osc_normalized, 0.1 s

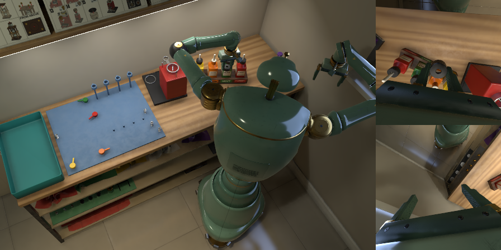R 397 -261 1186, 0 0 -100, 0 100 0, 110. L 437 249 1047, 0 1 -100, -59 81 1, 37. Base. Camera -908 78 2451, 53 15 -83, 32 -95 4

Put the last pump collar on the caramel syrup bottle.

[0.000, 0.000, 0.000, 0.000, 0.000, 0.000, -1.00, 0.056, 0.062, 0.013, 0.001, 0.000, 0.070, 0.50, 0.000, 0.000, 0.000]
